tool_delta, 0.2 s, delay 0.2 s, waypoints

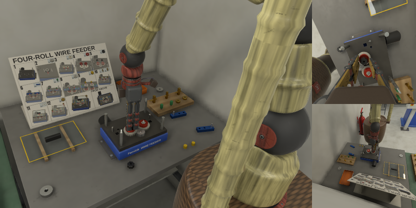R -48 610 750, 0 100 0, -34 0 94, 33. Base. Camera 726, 5 57 82, 100 -8 0

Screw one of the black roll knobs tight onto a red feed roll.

R500500500500500427482 B500500500
